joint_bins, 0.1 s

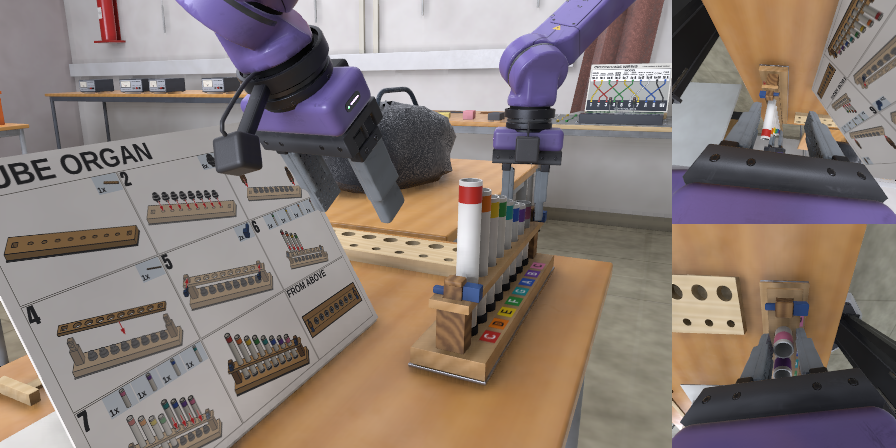R joints 117 63 32 131 59 65 123, 351 -251 111, 0 3 -100, -96 -27 -1, 34. L joints 111 76 53 126 -47 -62 -45, 380 180 216, -7 -57 -82, 99 -11 0, 62. Torso joints 812. Base. Camera 117 603 330, 54 -80 -27, -83 -55 -2

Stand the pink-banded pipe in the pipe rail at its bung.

130 129 128 129 129 130 127 93 128 128 128 128 128 128 128 167 128 128 128 128
